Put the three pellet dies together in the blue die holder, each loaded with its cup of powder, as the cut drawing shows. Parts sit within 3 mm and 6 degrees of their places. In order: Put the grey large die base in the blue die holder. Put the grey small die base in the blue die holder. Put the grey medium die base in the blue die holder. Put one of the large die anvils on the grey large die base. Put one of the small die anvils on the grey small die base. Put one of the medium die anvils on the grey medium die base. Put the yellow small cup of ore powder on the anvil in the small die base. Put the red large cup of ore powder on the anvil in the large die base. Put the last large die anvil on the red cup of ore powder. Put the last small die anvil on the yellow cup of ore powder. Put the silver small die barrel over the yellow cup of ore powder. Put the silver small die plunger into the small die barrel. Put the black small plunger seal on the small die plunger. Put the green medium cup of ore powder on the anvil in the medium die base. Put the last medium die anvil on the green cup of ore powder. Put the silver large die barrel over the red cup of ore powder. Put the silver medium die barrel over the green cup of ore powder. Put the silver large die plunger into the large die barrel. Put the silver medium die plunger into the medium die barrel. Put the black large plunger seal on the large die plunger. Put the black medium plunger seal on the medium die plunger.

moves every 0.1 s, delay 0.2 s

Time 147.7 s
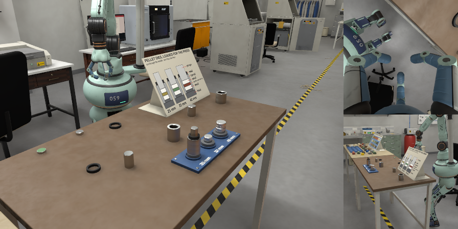C523 R415590566500600500452500412046t500469632i527515632m473515632e413467628

B550469567
B550470566
B546471562
B541473556
B535477548
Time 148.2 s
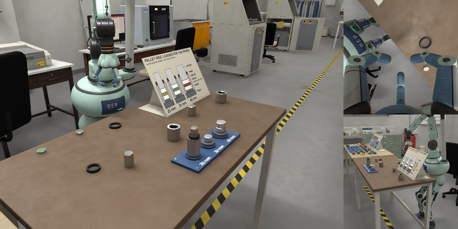C523 R431591537500600500476500403046t500469632i527515632m473515632e414467596

B529482539
B520487528
B512492517
hold
hold
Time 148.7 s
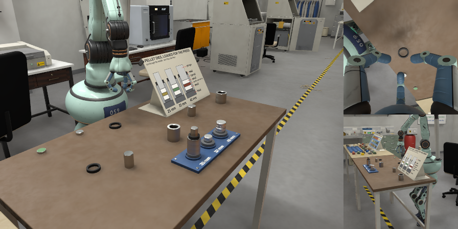C523 R447591520500600500493500400046t500469632i527515632m473515632e419467576

hold
hold
hold
hold
hold
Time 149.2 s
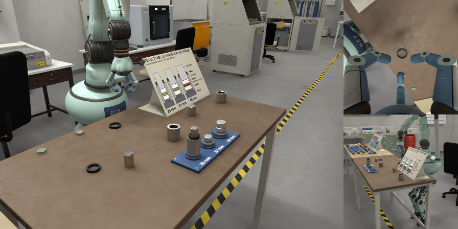C523 R448590520500600500494500400046t500469632i527515632m473515632e420467575

R494500495
R486500488
R479503481
R473507477
R466510472
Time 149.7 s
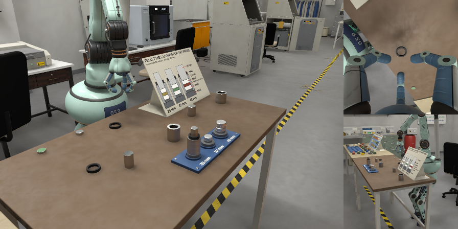C523 R445591517501600500494500400046t500469632i527515632m473515632e420468574

R463511468
R461513466
R461514466
R461516466
R461518467
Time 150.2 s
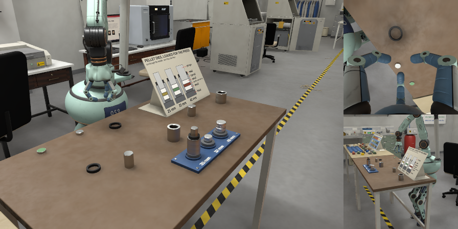C523 R426596501501600501494501400046t500469632i527515632m473515632e421470561

R462519467
R462520467
R463522468
R463523469
R464524469
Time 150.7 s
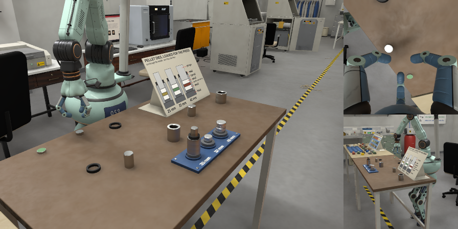C523 R405605483501600501494501400046t500469632i527515632m473515632e415478539

R465524469
R468523472
R472521476499499501500
R479517481
R485514487
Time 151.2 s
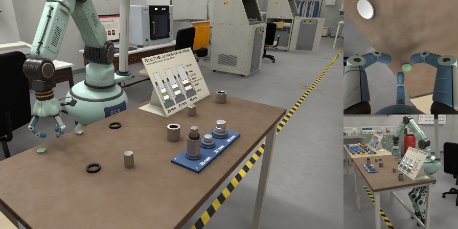C523 R387617468501600501494501400046t500469632i527515632m473515632e404491521

R492508493
hold
hold
hold
R501504496
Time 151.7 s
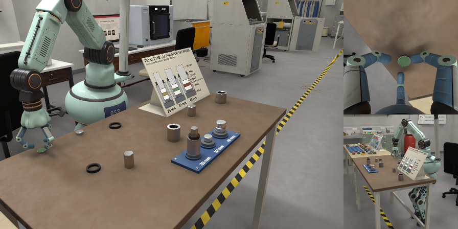C523 R378624461500600500495500400046t500469632i527515632m473515632e400498515

R501508493499501500500
R501510495
R501511498
R500508500
R500505500
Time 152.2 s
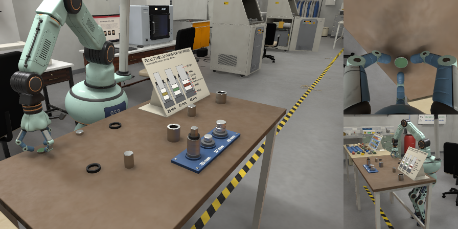C523 R379627459500600499494499400046t500469632i527515632m473515632e400500513

hold
hold
Rt500503500i497498500m503498500
Rt500501500i497499499m503499499
Rt500502499i495497498m505498498
Rt500504499i494497498m506497498
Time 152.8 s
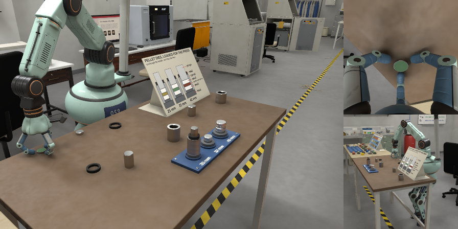C523 R379629459500600499494499400046t500469632i527515632m473515632e399501512

Rt500505500i497498501m503498501
Rt500505501i498499502m502498502
Ri497499502m502498502
Rt500503500i496498500m504498500
Rt500503500i495497500m505498500
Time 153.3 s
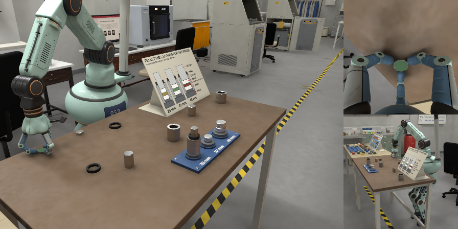C523 R379629459500600499494499400032t500476632i521512632m479512632e399501512

Rt500499500i499499500m501500500
Rt500501499i497498498m503498498
Rt500503498i495497497m505497497
hold
hold
R500495500
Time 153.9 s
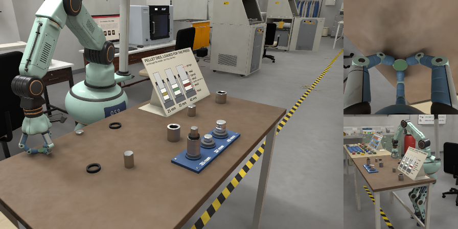C523 R379629459500600499494499400028t500477632i519510633m481510633e399501512

R501490500
R509486500
R520485501
R533486501
R544488501
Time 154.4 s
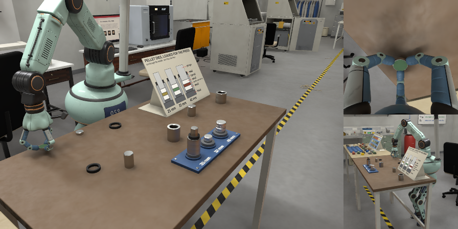C523 R382625459500600499494499400027t500477632i518510633m481510633e401499514

R549488502
R550488502501500500500
R550488501
R550489501
R550489502
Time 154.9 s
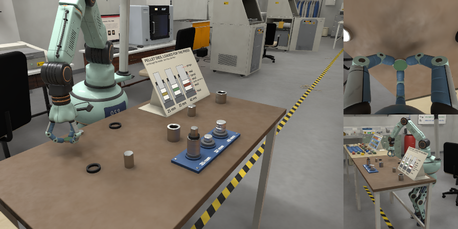C523 R404618460499600500494499400027t500477632i518510633m481510633e413493519

R550488502
R550489502
R550492501
R550493501
R551493501
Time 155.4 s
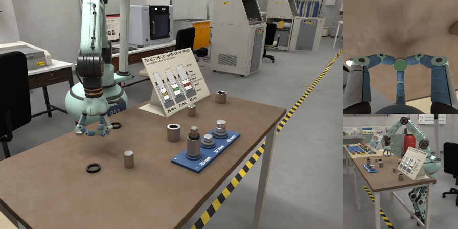C523 R435612460499600500494500400027t500477632i518510633m481510633e426491524

R551493502
R551493502500499499500
R551493502
R551494501
R551493501
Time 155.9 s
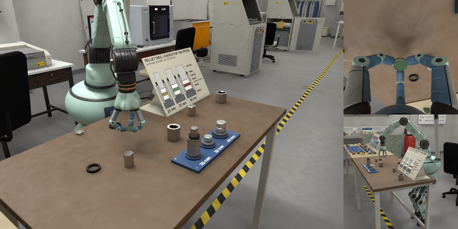C523 R463608461500600500494500400027t500477632i518510633m481510633e438493526

R551493502501500500500
R551493502
R551494502
R551495502
R551499502
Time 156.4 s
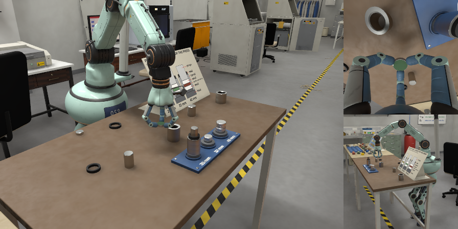C523 R491604462499600500494500400027t500477632i518510633m481510633e450499526

R549508501
R546517501
R542521502
R536519502
R528516501
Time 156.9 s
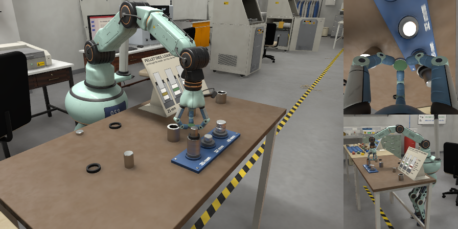C523 R518608463499600501494501400027t500477632i518510633m481510633e464514524

R519513500
R510507500
hold
hold
hold
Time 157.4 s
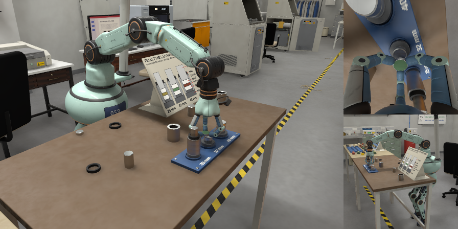C523 R529614463499600500494500400027t500477632i518510633m481510633e472528523

R505502503
R509504506
R507505505
R504504502
R501503500
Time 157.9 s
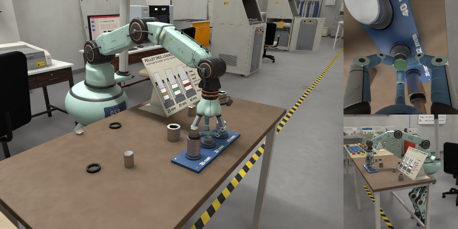C523 R532615465499600500494500400027t500477632i518510633m481510633e473529523

R500502500
R500502500
hold
R500501500
Rt500502499i496498498m503499498
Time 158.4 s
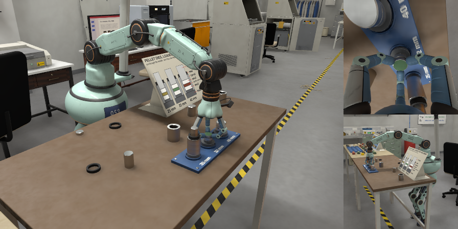C523 R532617465500600500494500400027t500477632i518510633m481510633e473530523

Rt500501500i499499500m501499500
Rt500499500i501501500m499501500
Rt500497500i503502500m497502500
Rt500494501i504503500m496503500
Rt500493500i506504500m494504500
Rt500497500m496503500
Ri503501500
Ri501500500
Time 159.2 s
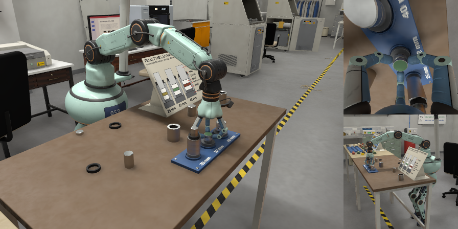C523 R532617465500600500494500400038t500472633i523513633m477513633e473530523

hold
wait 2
R500492500
R498484501t500498500i501501500m499501500
R487482503
R474485506m499501500
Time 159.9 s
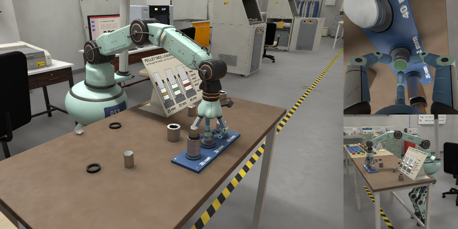C523 R532616465500600500494500400042t500471633i526514633m475514633e473530524

R462491508
R453497510
R450500512
R450500512
R450499511
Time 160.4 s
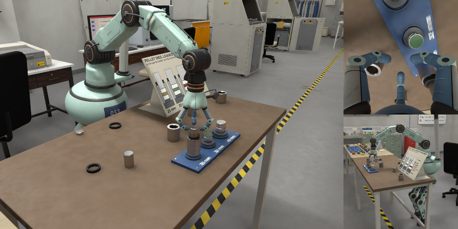C523 R516610469500600500494500400045t500469633i526515633m474515633e464510527

R450499511
R449500511
R449500511
R450500511
R450500511
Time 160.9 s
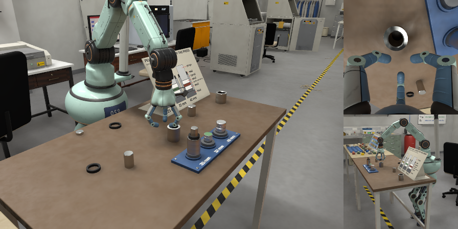C523 R488610475500600500495500400045t500469633i526515633m474516633e450494532

R449502511
R450503511
R451506511500500501500
R451509511
R451509511
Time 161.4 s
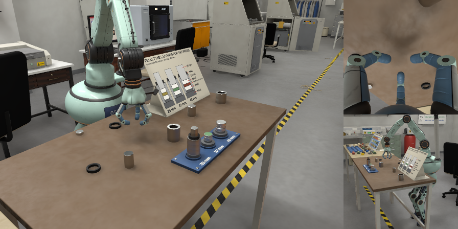C523 R461611481500600500495500400045t500469633i526515633m474516633e438485536

R451509511
R451510511
R451510511
R451510511
R452509511
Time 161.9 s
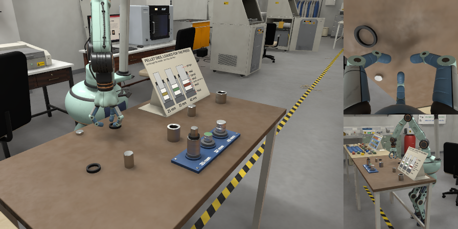C523 R433616488500600500495500400045t500469633i526515633m474516633e427482537

R456509510
R461509509
R470508507
R478507505
R489504502
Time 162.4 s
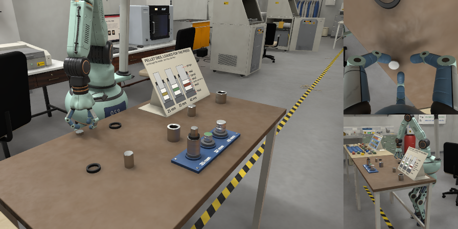C523 R408621494500600500495500400045t500469633i526515633m474516633e417482534

hold
hold
hold
R500507500499500500500
R500512500
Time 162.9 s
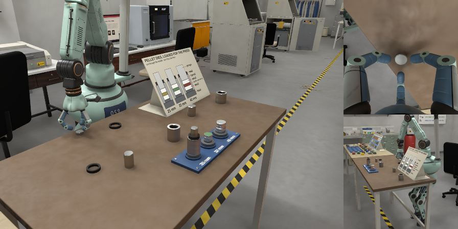C523 R402623495500600500495500400045t500469633i526515633m474516633e414483532

R500513500
R500511500
R500508500
R500505500
hold
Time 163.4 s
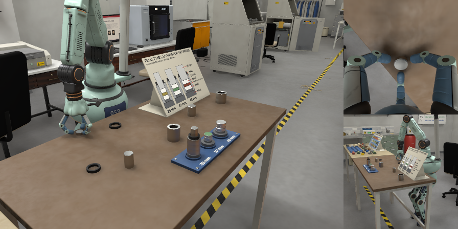C523 R402628495500600500495500400045t500469633i526515633m474516633e413486528

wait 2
Ri498499499m502499499
Rt500502499i495497498m505497498
Rt500499500i498499499m501499499
Rt500502498i496498498m504498498
Rt500502500i500500501m500500501
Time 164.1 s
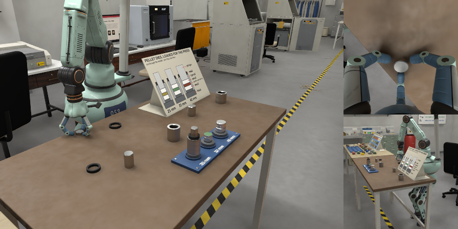C523 R403629495500600499495499400044t500469633i526515632m474515632e413487527

Rt500505499i497498499m503498499
Rt500500501i501501501m498501501
Rt500500501m499501501
Rt500504501i497498501m503498501
Ri497498501m503498501
Rt500505500i496498500m504498500
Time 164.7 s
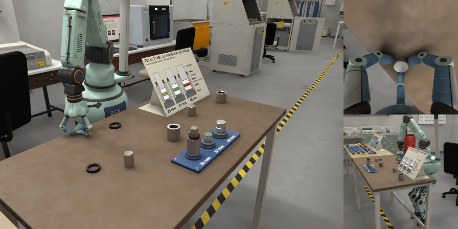C523 R403629495500600499495499400038t500472632i523513632m477514632e413487527

Rt500504500i496498500m504498500
Rt500503500i499500500m499500500
Rt500498500i499500500m501500500
Rt500501498i496498497m504498497
Rt500503497i492495495m509495495
Rt500505497i492495495
hold
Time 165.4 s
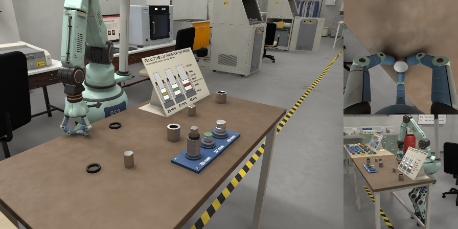C523 R403629495500600499495499400030t500477632i519511633m480512633e413487527

R500500500
hold
Ri492496496
hold
Rt500505497
R500497500m508496496
R500493500
R505488499
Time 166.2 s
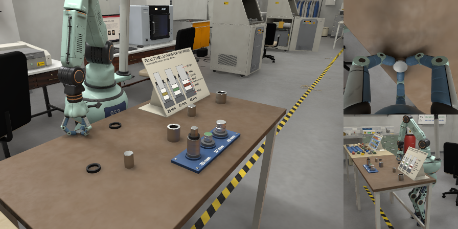C523 R403629495500600499495499400027t500478632i518510632m481511632e413487527

R514485497
R526485494
R538487490
R545488489
R547488488
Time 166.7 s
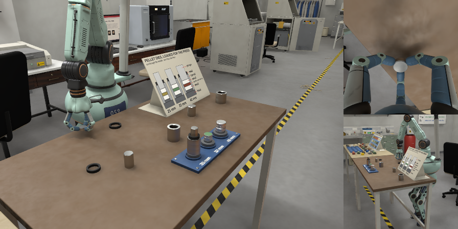C523 R409623493500600499495499400027t500478631i518510632m481511632e417483532

R548488488
R549488488
R549488488
R549488488
R548488489
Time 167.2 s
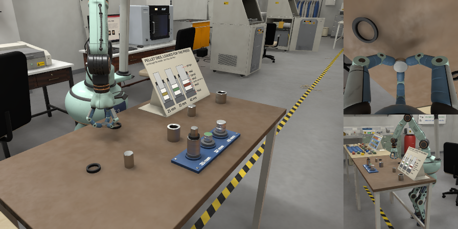C523 R434616487499600499495499400027t500478631i518510632m481511632e428482536

R548488489501500498500
R549490488
R549494487500500499500
R550497488
R549499488
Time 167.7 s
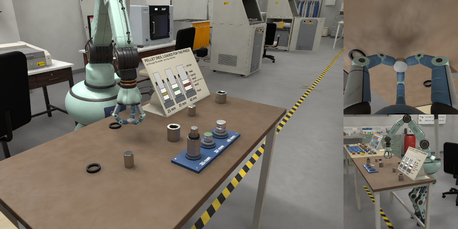C523 R459610481500600500494500400027t500478631i518510632m481511632e438485536

R550500488
R549500488
R550500488
R550500488
R550500488
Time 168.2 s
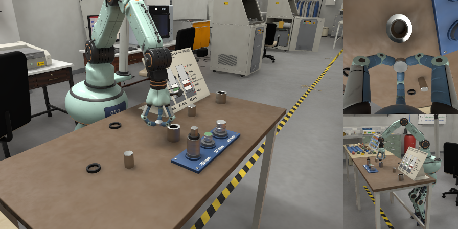C523 R486609474500600500494500400027t500478631i518510632m481511632e450495531

R549500488
R547500489
R543500490500500499500
R535502491
R526504493
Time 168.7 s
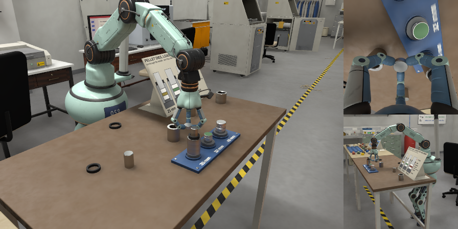C523 R516609467500600500494500400027t500478631i518510632m481511632e464512526

R516504496
hold
R501500500
hold
hold
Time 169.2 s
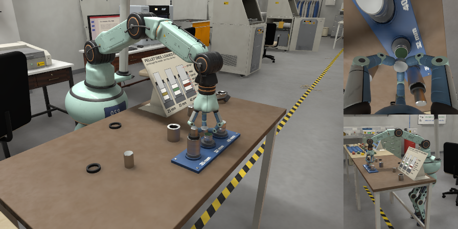C523 R528610464500600500494500400027t500478631i518510632m481511632e470524524

R507502502
R513505504
R511508504
R505507502
R501505501
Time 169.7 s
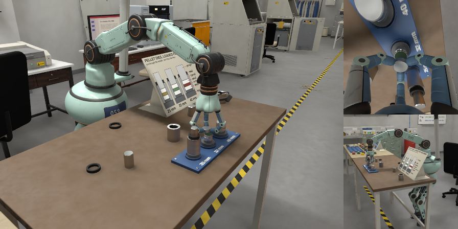C523 R530611464501600500494500400027t500478631i518510632m481511632e472526524

R500504500
R500503500
R500502500t500504498i491496495m507495496
hold
Ri493497496m506496497
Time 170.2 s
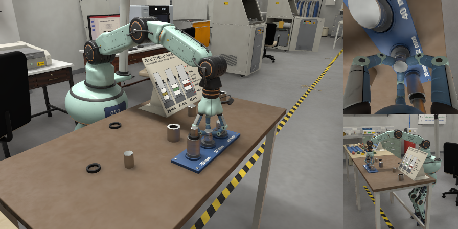C523 R532614465500600500494500400027t500478631i518510632m481511632e473528524

Rt500501499i498499499m502499499
Rt500499500i501500500m500501500
Rt500497500i503501500m498502500
Rt500495500i504502500m496503500
Rt500494500i506504500m495504500
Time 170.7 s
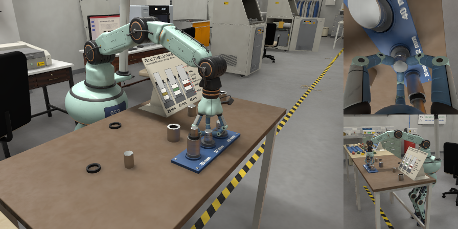C523 R532614465501600500494500400029t500477632i519511632m480511632e473528524

Rt500496501
Rm498501501
hold
hold
R500492500
R500484500
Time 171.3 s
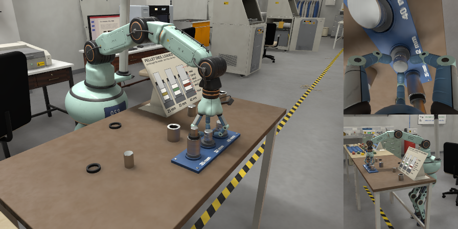C523 R532615465501600500494500400042t500471633i525515632m475514633e473528524

R500488500i500500501
R500496500
hold
hold
Rt500498502i501501502m498501502
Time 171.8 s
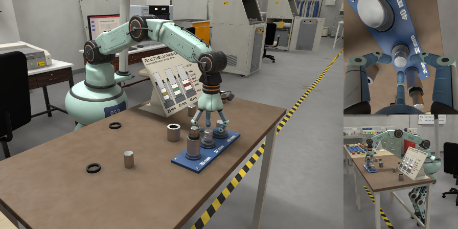C523 R532610465501600500494500400043t500471633i526515633m475514633e472527524

Rt500487510i511506510m488507510
Rt500473514i528516515m472516515
Rt500456511i537521511m463522511
Rt500465505i532519504m467519504
Rt500477499i520512498
Rt500490498i509505498m491505498
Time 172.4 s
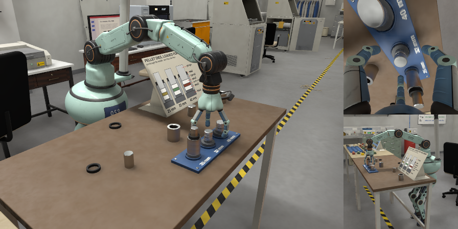C523 R532610465501600500494500400116t500434648i557533649m443533648e472527524

hold
hold
hold
R502494505t500513500i490494500m510494500
R504487511m511494500
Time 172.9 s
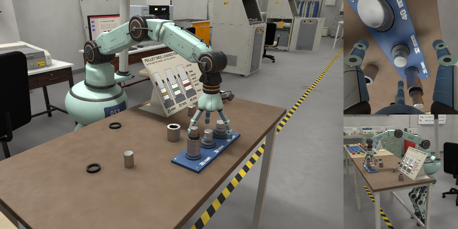C523 R532610465501600500494500400142t500418646i571541647m429541647e472527524

R506483520t500511500i491495500m510494500
R507484528t500506500i491495500m509495500
R511488539t500505500i490495500m510494500
R513495547t500505500i491495500m510494500
R514499550t500506500i491495500m510495500
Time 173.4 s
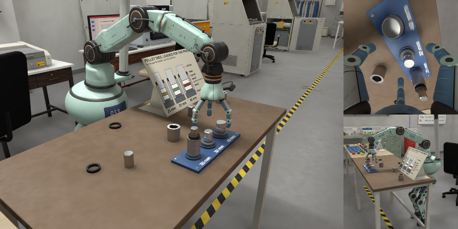C523 R536603476501600500494500400115t500434647i557533647m444532647e472518530

R515499551t500507500i491494500m510494500
R515499551t500508500i491494500m509495500
R514500551t500508500i496498500m504498500
R514500550t500508500i496498500m503498500
R514500550t500508500i497498500
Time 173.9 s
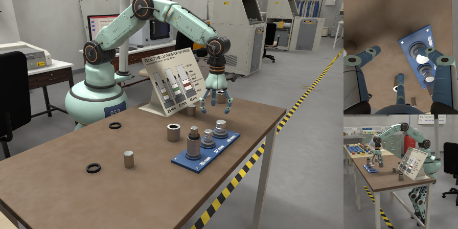C523 R544602503501600499494500400086t500444647i543525647m458524647e474507543

R514500550501500501500t500498500i496498500m504498500
R515500550t500503499i490495498m509495498
R515500551i498499499m502499499
R514501550t500509499i494496499m506497499
R514502550t500502501i504502501m495503501
